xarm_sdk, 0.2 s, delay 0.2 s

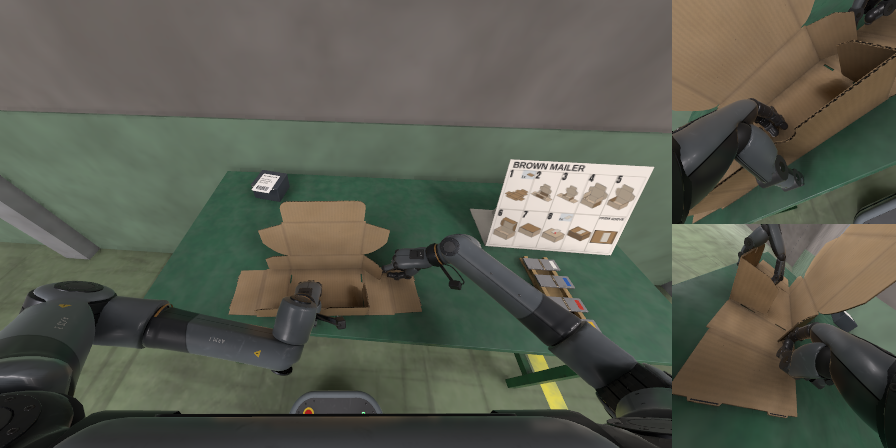R 479 -199 11, 4 14 -99, 25 96 14, 0, tips 36 77 95, 30 110 121, 6 40 65, -13 38 60. L 372 61 21, -5 0 -100, -100 0 5, 70, tips 17 -3 123, 28 -90 125, 6 -90 124, -16 -90 121. Base. Head 0 49. Camera 127 -1 666, 66 0 -75, 0 -100 0
right.set_servo_cartesian([478.7, -199.3, 11.4, 171.8, 0.3, 165.4])
right.set_gripper_position(0)
right.move_thumb(35.7, 77.3, 94.5)
right.move_index(29.5, 110.2, 121.0)
right.move_middle(5.6, 40.4, 64.8)
right.move_ring(-13.0, 38.0, 59.7)
left.set_servo_cartesian([372.2, 60.5, 21.0, 177.1, 0.1, -89.9])
left.set_gripper_position(622)
left.move_thumb(17.2, -3.3, 123.5)
left.move_index(27.5, -90.0, 124.7)
left.move_middle(5.6, -90.1, 124.5)
left.move_ring(-16.5, -90.2, 121.4)
base.move(0.0, 0.0, 0.0)
head.move(-0.1, 48.8)

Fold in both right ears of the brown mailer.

right.set_servo_cartesian([464.3, -186.9, 10.0, 171.9, 0.1, 163.3])
right.move_thumb(36.3, 76.8, 94.5)
right.move_index(29.5, 111.2, 121.0)
right.move_middle(5.6, 40.5, 64.9)
right.move_ring(-12.9, 38.0, 59.6)
left.set_servo_cartesian([366.7, 64.4, 8.8, 174.4, 0.2, -89.4])
left.set_gripper_position(592)
left.move_thumb(17.4, -3.3, 123.5)
left.move_index(27.6, -89.2, 124.9)
left.move_middle(5.6, -82.3, 125.6)
left.move_ring(-16.5, -90.4, 121.4)
head.move(-0.3, 48.9)
